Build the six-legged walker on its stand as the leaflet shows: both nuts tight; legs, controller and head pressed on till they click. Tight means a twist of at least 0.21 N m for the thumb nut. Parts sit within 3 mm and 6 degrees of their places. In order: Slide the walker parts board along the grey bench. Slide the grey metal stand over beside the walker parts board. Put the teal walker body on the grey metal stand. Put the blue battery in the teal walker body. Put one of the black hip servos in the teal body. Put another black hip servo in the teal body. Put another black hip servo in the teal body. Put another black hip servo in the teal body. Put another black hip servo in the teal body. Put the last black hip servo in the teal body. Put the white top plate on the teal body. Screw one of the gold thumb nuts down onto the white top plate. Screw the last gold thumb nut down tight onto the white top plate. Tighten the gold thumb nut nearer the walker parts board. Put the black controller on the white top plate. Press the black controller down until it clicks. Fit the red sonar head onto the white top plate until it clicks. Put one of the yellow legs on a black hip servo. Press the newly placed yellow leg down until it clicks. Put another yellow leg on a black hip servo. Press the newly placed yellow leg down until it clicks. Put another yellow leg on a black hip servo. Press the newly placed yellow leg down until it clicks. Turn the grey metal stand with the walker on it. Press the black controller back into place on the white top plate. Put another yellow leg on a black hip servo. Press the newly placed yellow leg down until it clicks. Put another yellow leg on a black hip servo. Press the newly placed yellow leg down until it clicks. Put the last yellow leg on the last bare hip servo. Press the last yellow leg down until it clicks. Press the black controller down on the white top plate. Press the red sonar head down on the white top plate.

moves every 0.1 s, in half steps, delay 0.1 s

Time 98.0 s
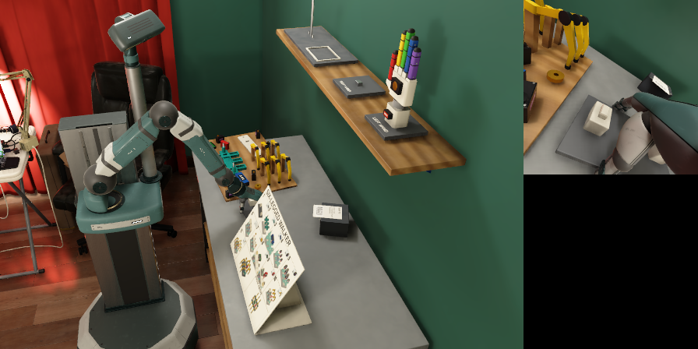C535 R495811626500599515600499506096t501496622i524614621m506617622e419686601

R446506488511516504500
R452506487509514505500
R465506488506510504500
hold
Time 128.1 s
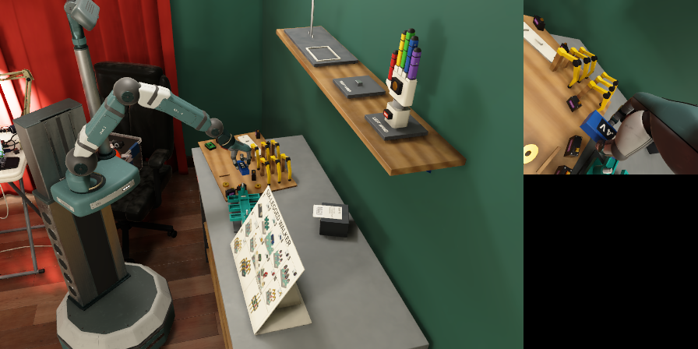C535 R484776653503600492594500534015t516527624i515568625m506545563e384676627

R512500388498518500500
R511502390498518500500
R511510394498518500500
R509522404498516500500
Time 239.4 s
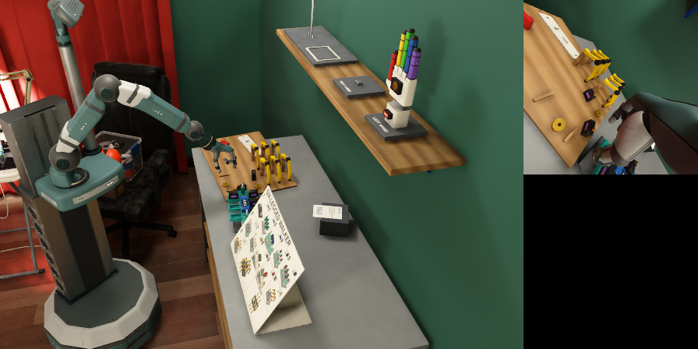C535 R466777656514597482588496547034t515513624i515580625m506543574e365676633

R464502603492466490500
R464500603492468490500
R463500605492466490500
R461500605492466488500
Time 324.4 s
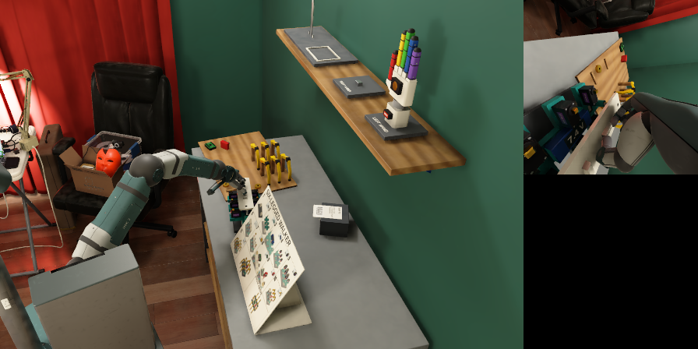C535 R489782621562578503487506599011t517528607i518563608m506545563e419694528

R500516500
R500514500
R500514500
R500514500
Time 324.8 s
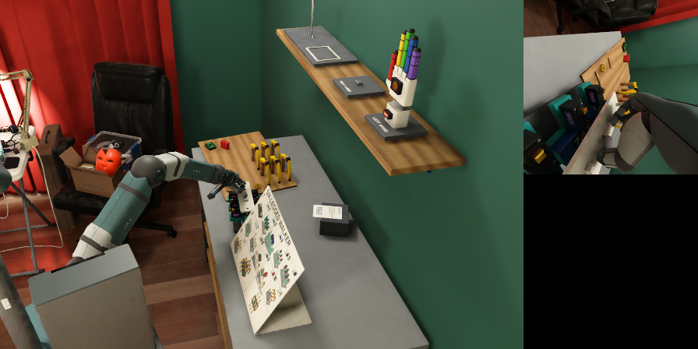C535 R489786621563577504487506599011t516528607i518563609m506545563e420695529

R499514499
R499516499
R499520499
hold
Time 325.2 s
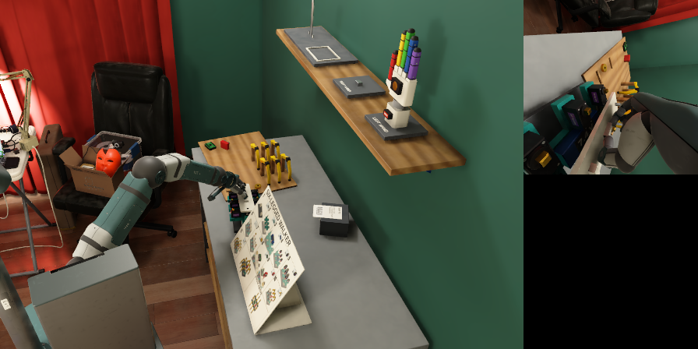C535 R489788621564577504487505599011t515529606i518564609m506545563e420696530

hold
hold
R499512499
R499506499
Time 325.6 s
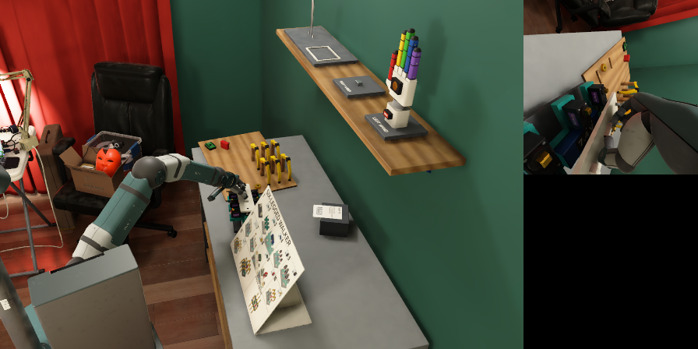C535 R489788621564577504487505599011t514529606i518564609m506545563e421696530

R499500499
R499494499
R499488499
R500486500t501503497i502488494
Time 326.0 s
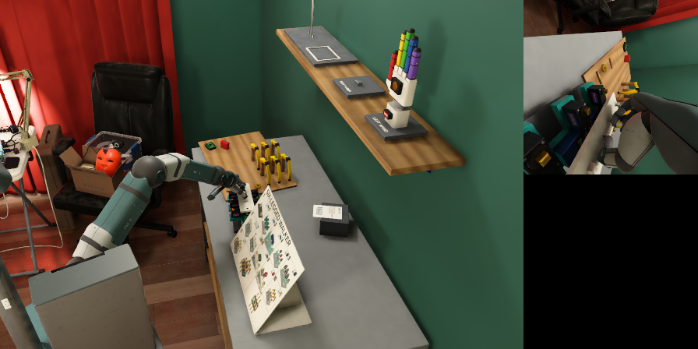C535 R489787621563577504487506599011t515529606i518564609m506545563e420696529

R500490500
hold
hold
hold
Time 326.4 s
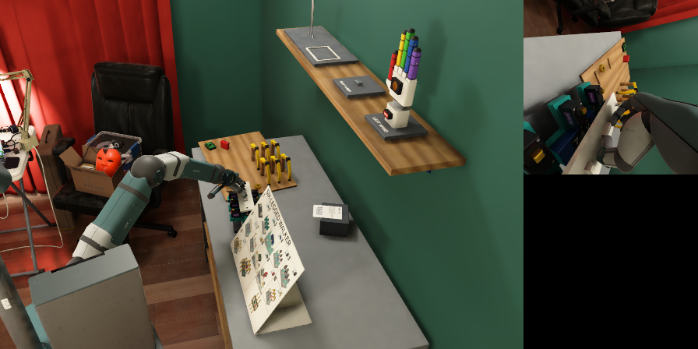C535 R489786621563577504487506599011t517528607i519563609m506545563e420695529

hold
R499498499501502501500
R497500500503504503500
hold
R499500499503500497500
R499500499504500496500
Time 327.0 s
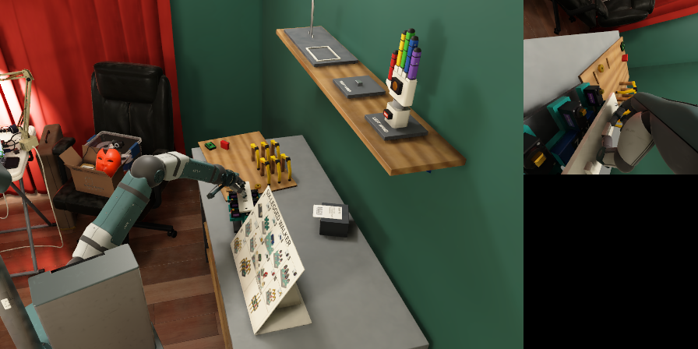C535 R488786621562578504488504599011t517528607i519563609m506545563e420695529

R499500499504500499500
R500500500503500497500
R500500500503498497500
R499500499501500499500
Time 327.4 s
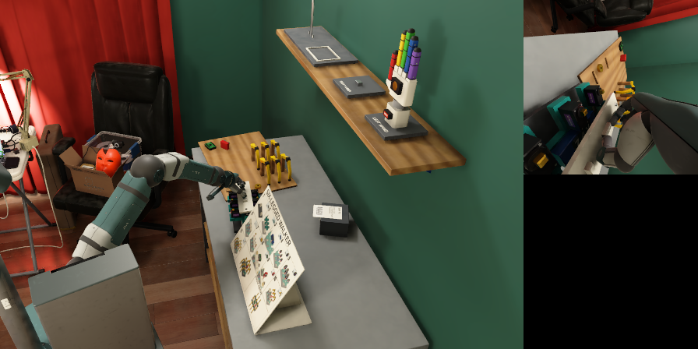C535 R488786621564577506488502599011t517528607i519563609m506545563e420694529

R499500499
R500502500501500499500
R500502500503498497500
hold
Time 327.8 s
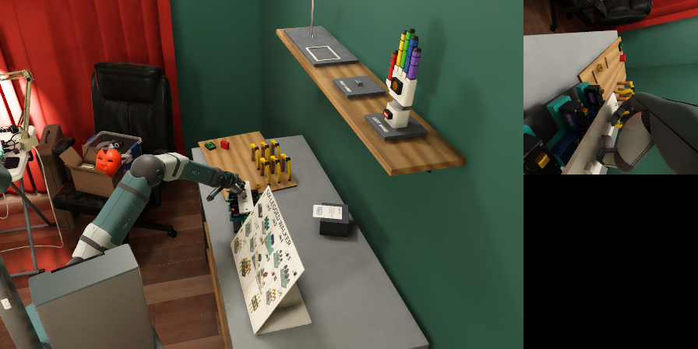C535 R489786621565576507488501599011t517528607i519563609m506545563e420694529

R499500499501500501500
R499502499503500500500
hold
R499502499501500499500
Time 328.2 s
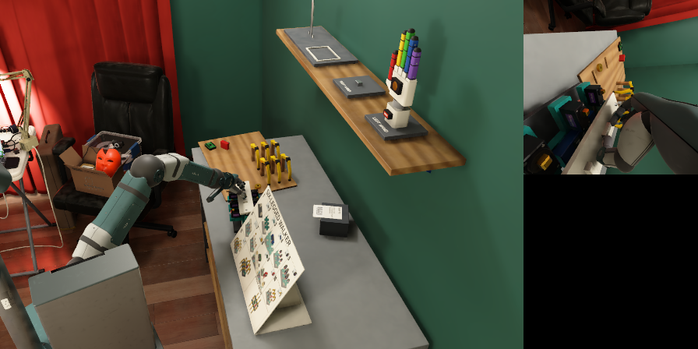C535 R488786621566575508488500599011t516528607i519563609m506545563e420694528

R499502499
R500502500t501504497i501489493
hold
hold
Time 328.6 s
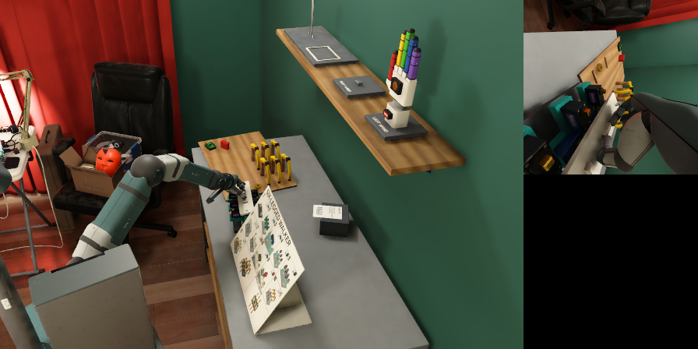C535 R488787621566575509488499599011t516528607i519563609m506545563e420694529

hold
R499504499
R499512499
R499516499
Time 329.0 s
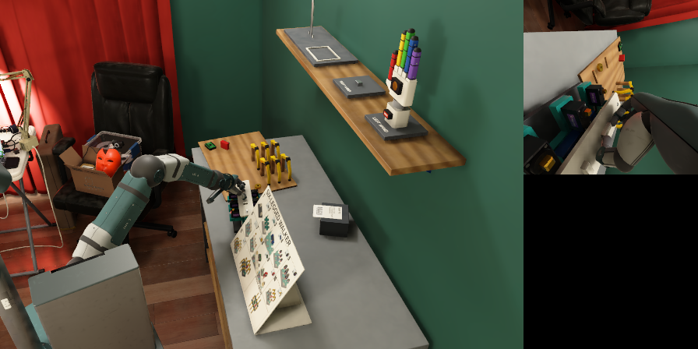C535 R488787621566575509488499599011t517528607i519563608m506545563e420695529

R499516499
hold
hold
hold
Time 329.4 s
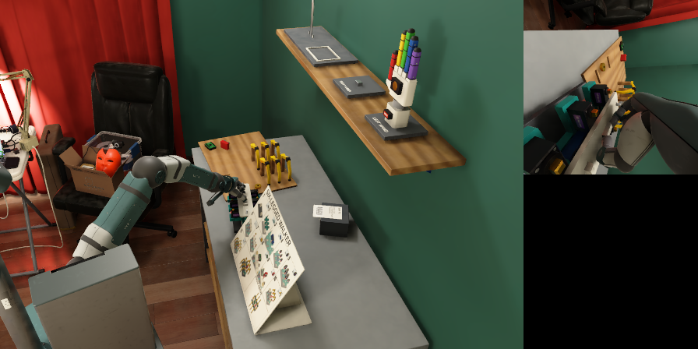C535 R489790621566575509488499599011t517528607i519563608m506545563e420696529

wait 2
Rt500502499i500494497
Rt500501500i500499500
Rt500498500i500502500
Rt500495500i500504500
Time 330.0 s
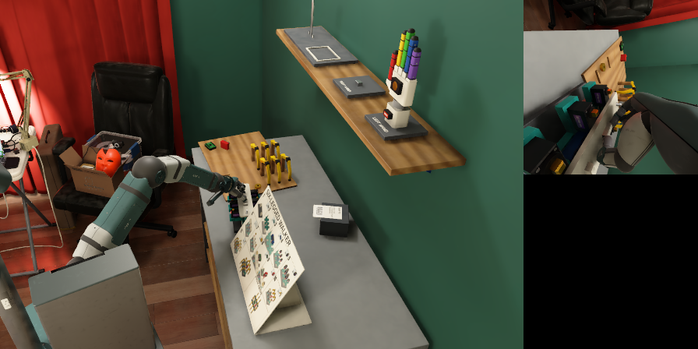C535 R488790621566575509488499599011t516528607i518564608m506545563e420696529

Rt500493500i500507499m500499503
Rt500496499i499507499m500500506
Rt501499499i499503499m500500506
Ri499500500m500500506
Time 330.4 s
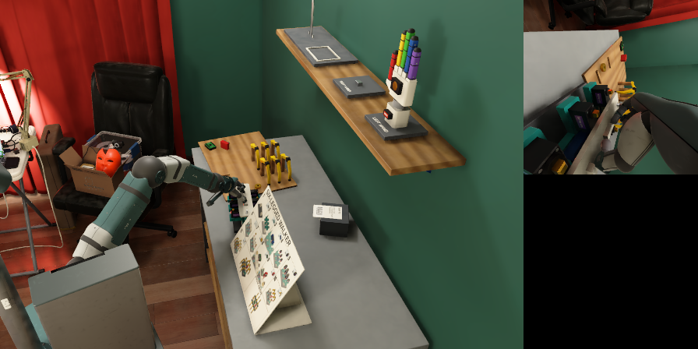C535 R488790621566575509488499599020t516522607i518570608m506544566e420696529

R500492500t501501500m500499505
R500478500t500501500m500499504
R500462500t501505500i501495500m500500503
R500452500
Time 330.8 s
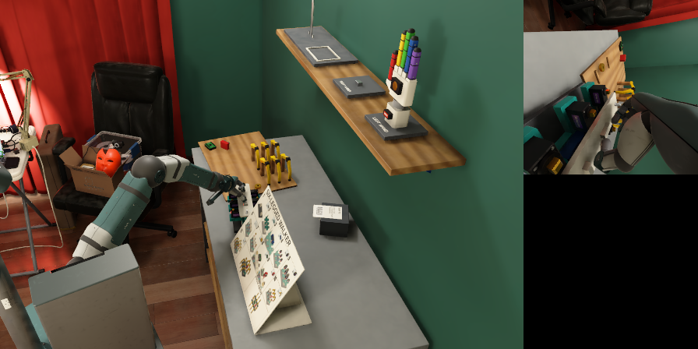C535 R488788621566575509488499599019t517523606i517571608m506543573e420695529

R500444500t500504500i500495500
R500444500t500502500i500495500
R500450500t500502500i500495500
R500460500t500502500i500495500
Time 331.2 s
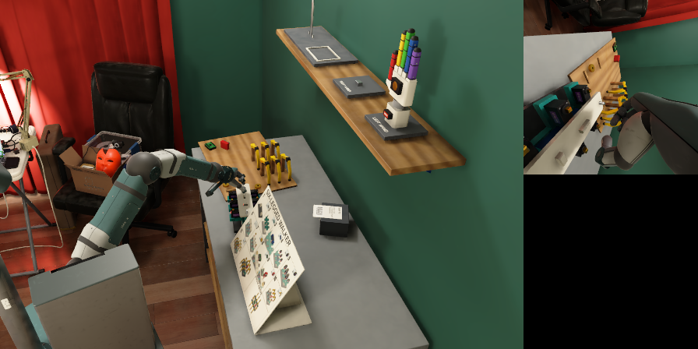C535 R488777621566575509488499599012t517528606i517565608m506544574e418690526

R500476500t500503500i500495500
R500488500t500503500i501495500
Rt500504500i500495500
Rt500504500i500495500
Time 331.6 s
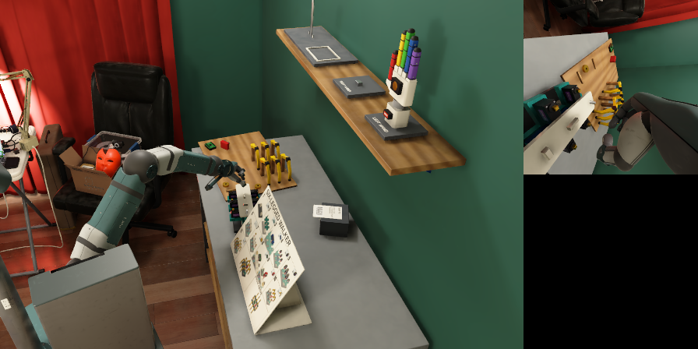C535 R488771621566575509488499599005t517531606i518559608m506544574e416687524

Rt500504500i500495500
Rt500503500i501495500
Rt500503500
Rt500500499i500498499
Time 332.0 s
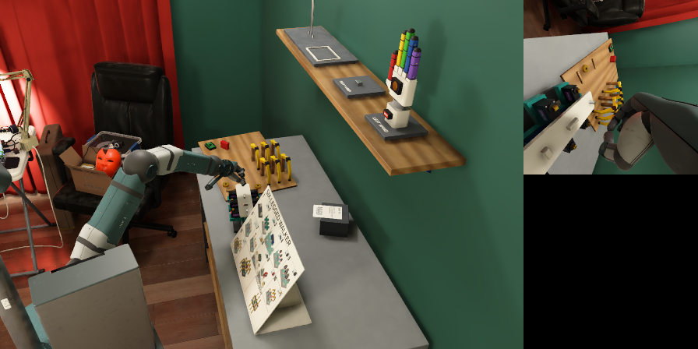C535 R488771621566575509488499599000t517535607i519553608m506544574e416687524

Rt501504498i501495497m500500498
Rt501502499i500498500
Rt501497507i498509511
Rt497477518i495532519m500500501
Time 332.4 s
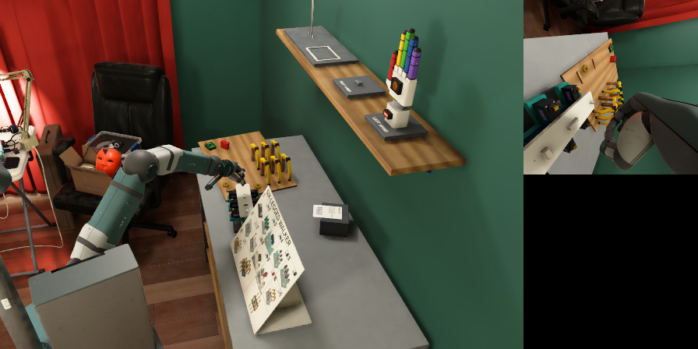C535 R488771621566575509488499599000t518537606i519550608m506544573e416687524

Rt498459518i495546515
Rt497460509i498543504m500500502
Rt500475501
R500500500t499488498i501511498
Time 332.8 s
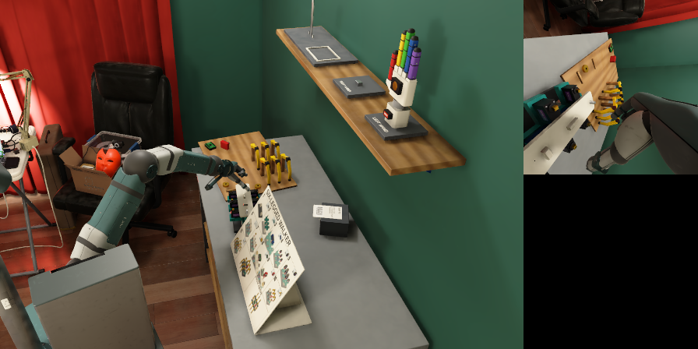C535 R488771621566575509488499599060t516497625i514600625m506544574e416687524

Rt500494498
hold
R492500503t500514501i500489502
R473500507500498503500t500517501i500488501
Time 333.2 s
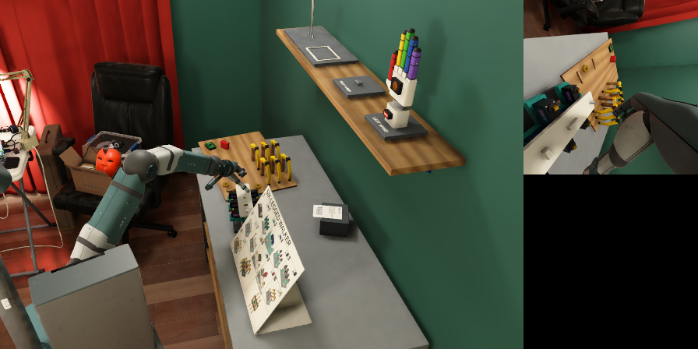C535 R488771621566575509488499599070t516489623i515604624m506544575e417687524

R451498513500496506500t500515501i500489500
R431498519499494510500t500512500i500494499
R415498523499494510500t500513500i500492499
R404498526499492513500t500506500i500488500
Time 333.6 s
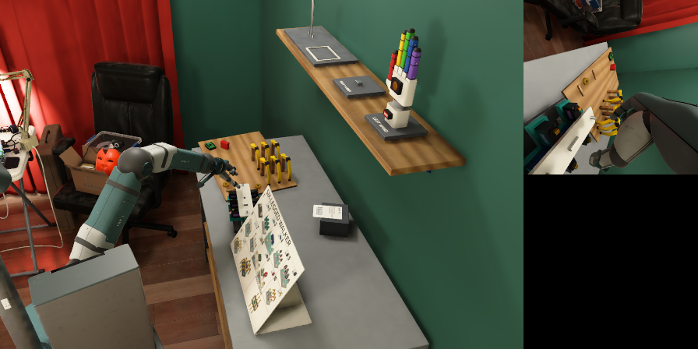C535 R477771624562578511485499599043t515509624i515590626m506544575e413685524

R397500528499492513500t500504500i500489500
R396500529497492514500t500502500i500495500
R396500529496492513500i500496500
R394498531496492513500t500503500
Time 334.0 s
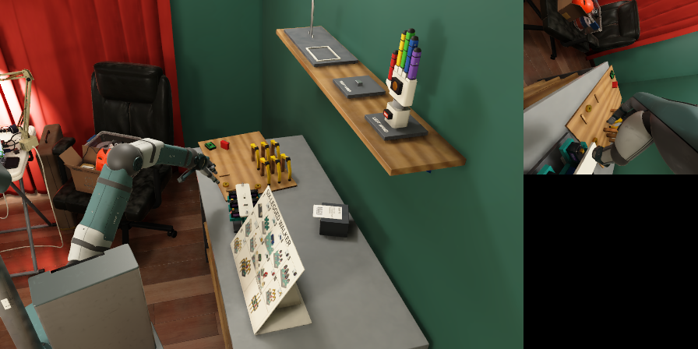C535 R455771630554583513479499598031t515515624i515578625m506544575e405683525

R394498531496492513500t500501500i500497500
R396498529496492513500t500507499i501492499m500500498
R401498526497492511500t500503500i500496500m500500499
R413498523497494509500t499500500i500502500m499500500
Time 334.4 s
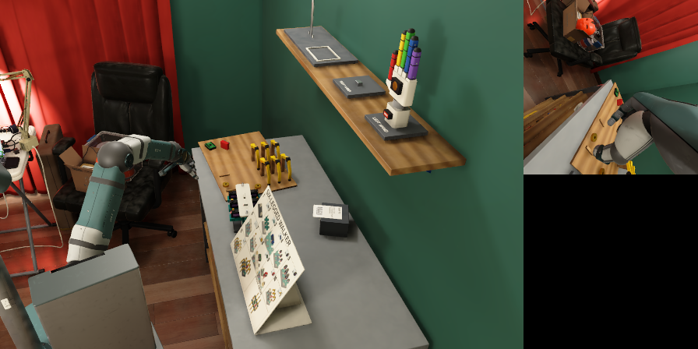C535 R433771636546588513474499596024t515519624i516572625m506544574e398682527

R429500520497494509500t500498500m500500501
R446500517497496506500t500498500
R465500510499498504500
R483500503
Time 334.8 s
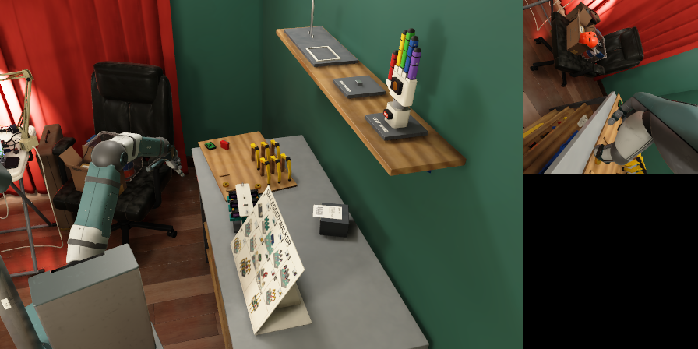C535 R419771640541590513470500595027t515518624i515576625m506544574e393682529

hold
hold
hold
B503500497
B511500488
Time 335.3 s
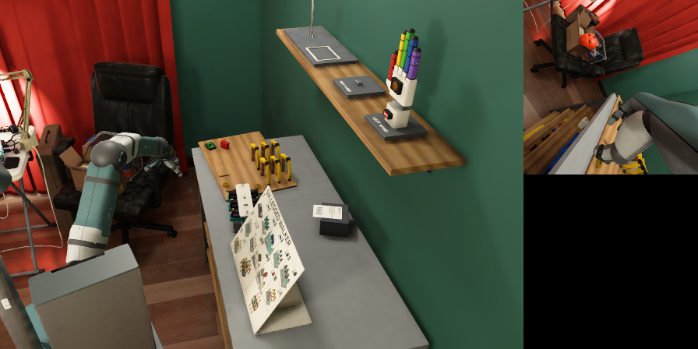C535 R418771640540591513470500595027t515518624i515576625m506544574e393682529

B522499474
R502502504 B534499460
B545498450
R502502501 B553497440
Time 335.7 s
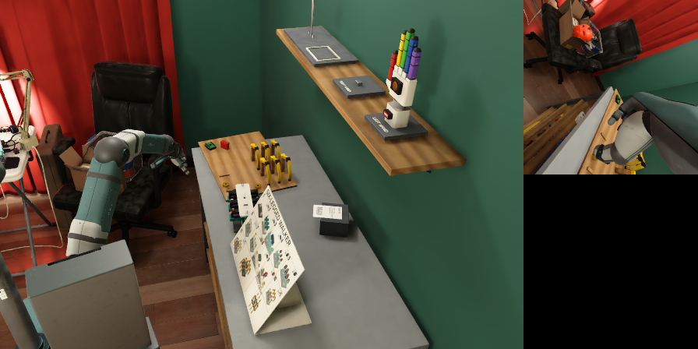C535 R427771645541591510477499597027t515518624i515576625m506544574e394683537

B559496432
B564496428
B566496427
R502500501 B565496426
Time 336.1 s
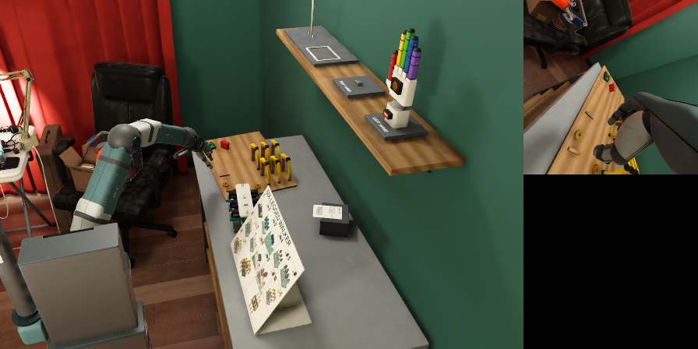C535 R453771656542591502497500600027t515518624i515576625m506544574e399683557

B563496428
B558496434
B551497442
R499500498 B542498453
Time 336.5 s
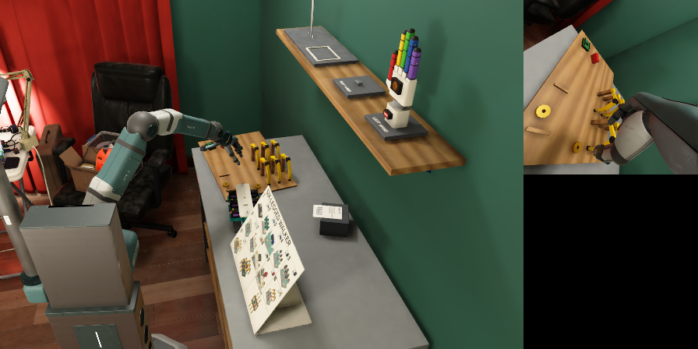C535 R484771663542591492518500598027t515518624i515576625m506544574e409683577

R499498498 B532498465
B520499477
R498498500 B508499491
hold
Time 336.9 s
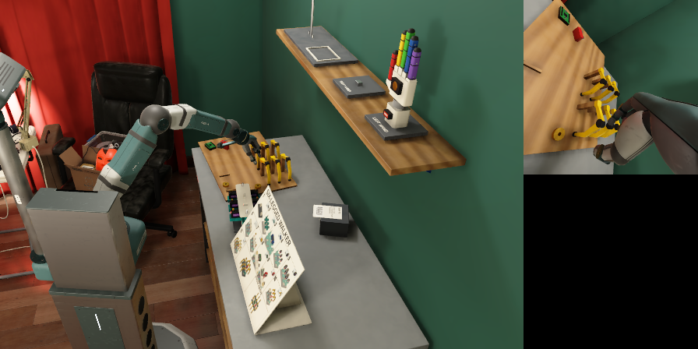C535 R500771664540591488529500596027t515518624i515576625m506544574e416683586

hold
hold
hold
hold
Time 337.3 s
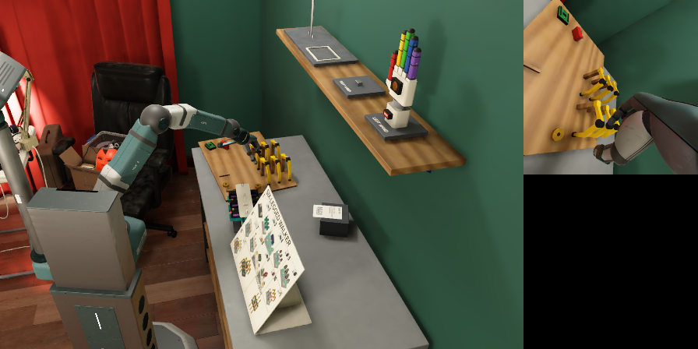C535 R500771664541591488529500596027t515518624i515576625m506544574e416683587

hold
hold
hold
R500514500 B500500500
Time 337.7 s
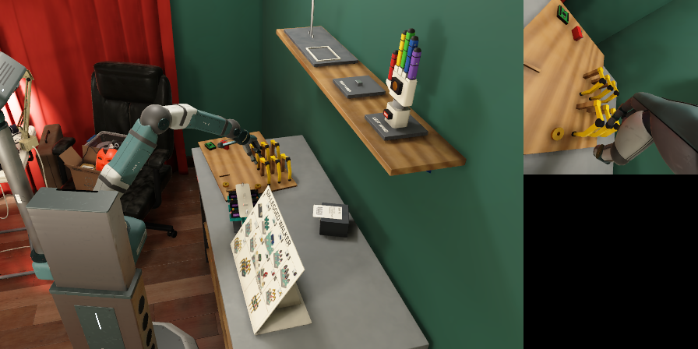C535 R500771663541591488529500596027t515518624i515576625m506544574e416683586

R500532500
R500550500
R500560500
R500568500
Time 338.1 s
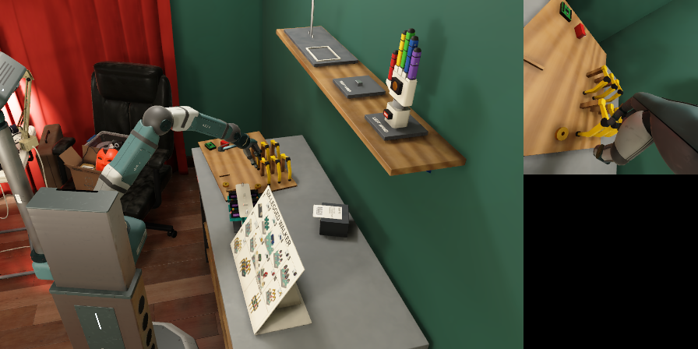C535 R500777663540591488529500596027t515518624i515576625m506544574e418685588

R500572500
R500568500
R500558500
R500544500
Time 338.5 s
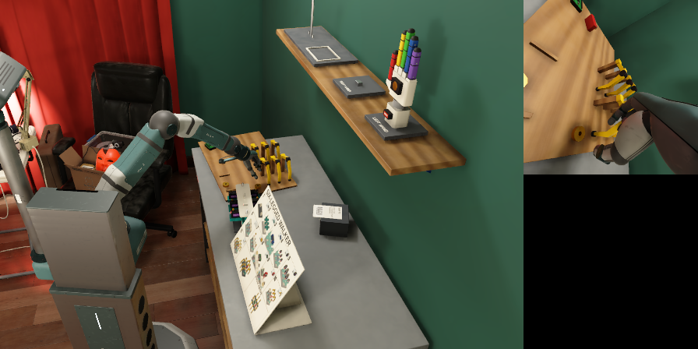C535 R500792663540591488530500596027t515518624i515576625m506544574e422691592

R500532500
R500516500
hold
R498500500
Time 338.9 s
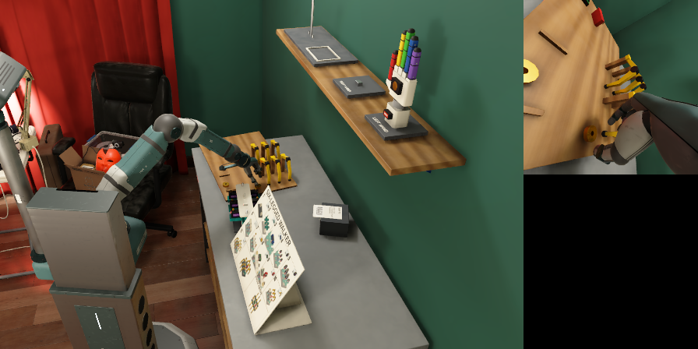C535 R500799663541591488529500596027t515518624i515576625m506544574e424695593

hold
hold
hold
R498518500
R496536499
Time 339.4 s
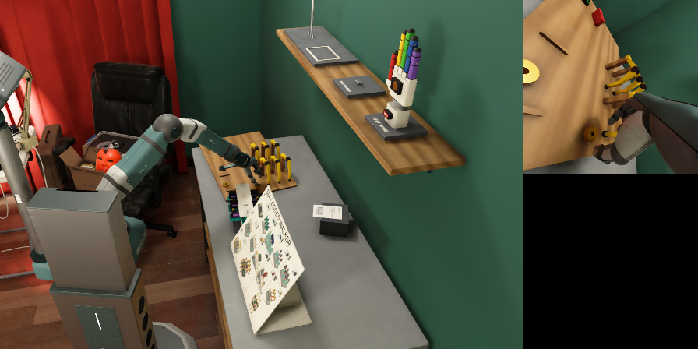C535 R500799663541591488529500596027t515518624i515576625m506544574e424695593

R498542500
R500534500
R500520500
hold
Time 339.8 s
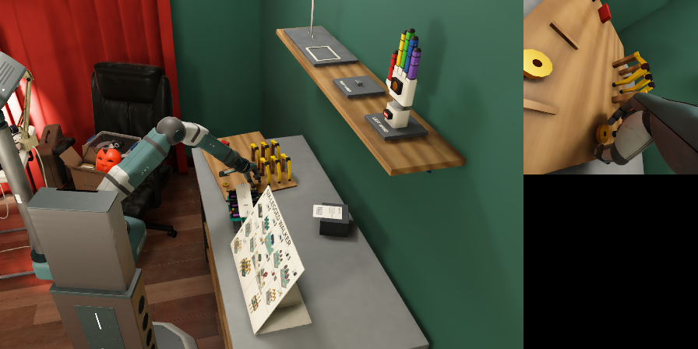C535 R499807663540591488529500596027t515518624i515576625m506544574e426699595

hold
Rt500505500i500495500
hold
Rt500505500i500495500
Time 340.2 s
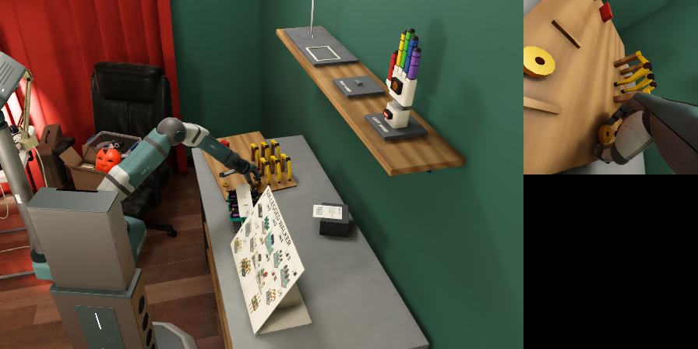C535 R500808663541591488529500596024t515520624i515574625m506544574e426700596

Rt500504500i500495500
Rt500504500i500495500
Ri500495500
Rt500504500i500495500
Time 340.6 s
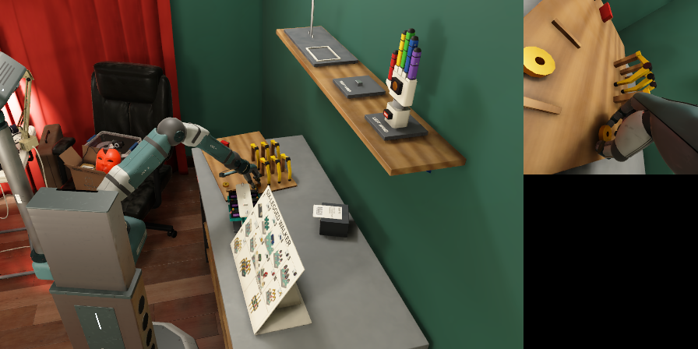C535 R499808663541591488529500596016t515525624i516568625m506544574e426699596

Rt500501500i500499500
Rt500506498i500494498m500500499
Rt501512497i502488496m500500497
Rt501515496i502485495
Ri502486496m500500497
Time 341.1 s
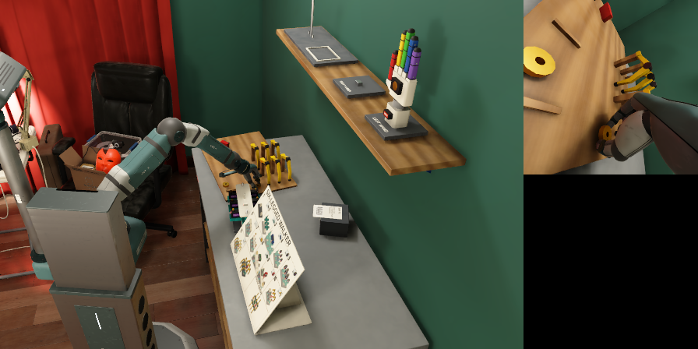C535 R499808663541591488529500596013t515526624i516566625m507544572e426700596

Rt501515496m500500497
R500500500m500500497
Rm500500497
R500498500
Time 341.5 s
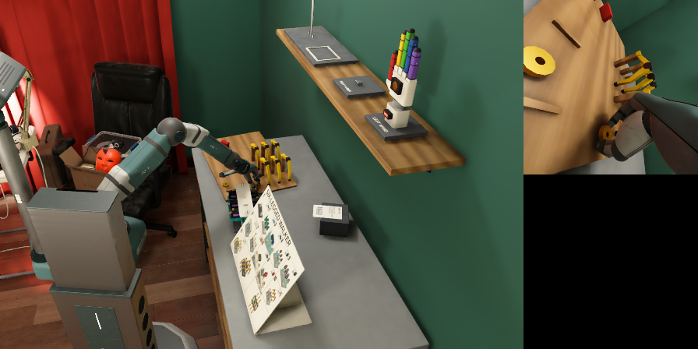C535 R499808663541591488529500596013t515527624i516565625m507544569e426700596

R500492500m500500497
R500482500
R500466500m500500497
R500450500
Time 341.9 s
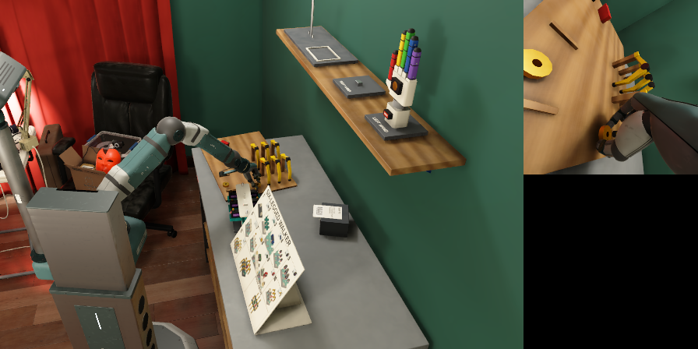C535 R499805663540591488529500596013t515527624i516566625m507544566e425699595

R500436500
R500424500m500501498
R498416498
R494414491
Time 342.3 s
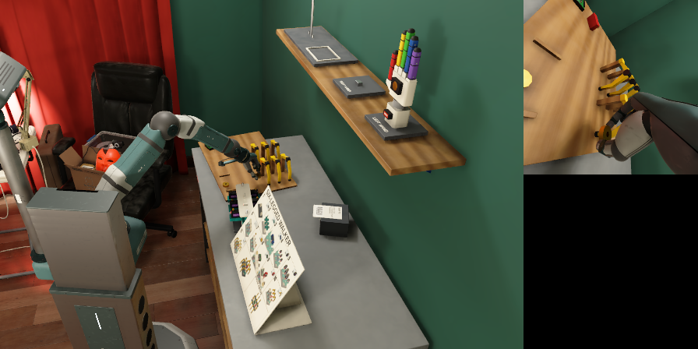C535 R499791663541591488529499596013t515527624i516566625m507544563e422692592

R479428468
R463444443500502502500
R452468425500504502500
R451490420500504502500
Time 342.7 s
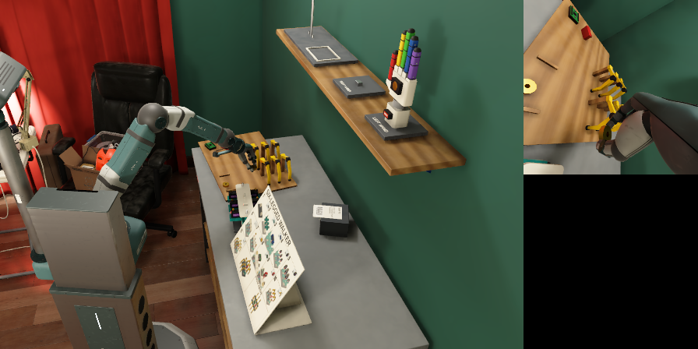C535 R494777655541591487531500595013t515527624i516566625m507545562e415680584

R456502427500504502500
R464506439500504502500
R478516462
R491524482
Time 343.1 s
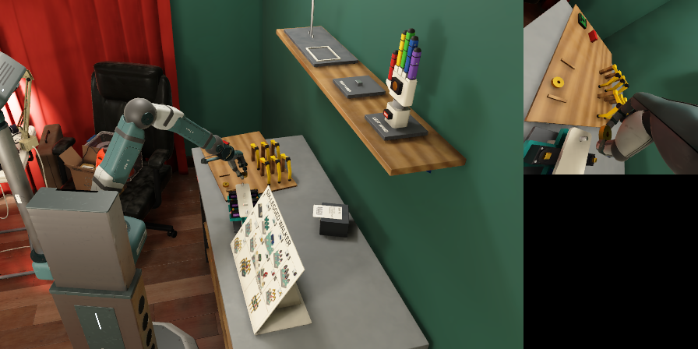C535 R485777641540591486533499594013t515527624i516566625m507545562e407671576

R499520494
R500508498
R500500498500500500500
hold
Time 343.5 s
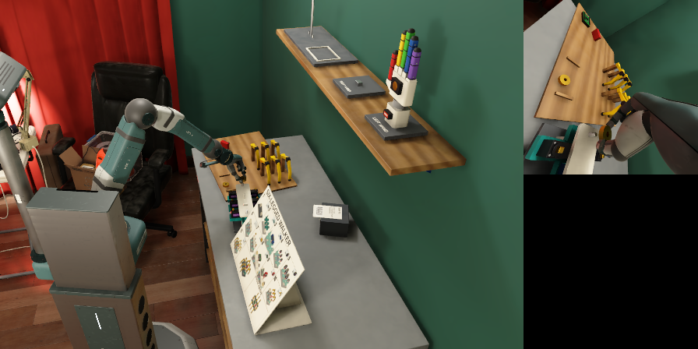C535 R484780640540591486534500594013t515527624i516566625m507545562e408672576

hold
R500500500
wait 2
R498510500
R496518497
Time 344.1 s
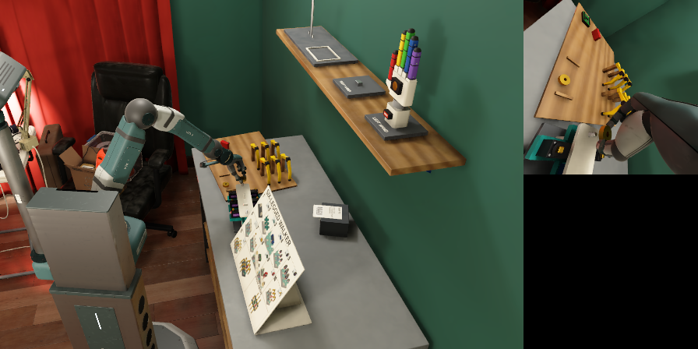C535 R484780640540591486534500594013t515527624i516566625m507545562e408672576

R498520498
R500516500
R500514500
R500512500
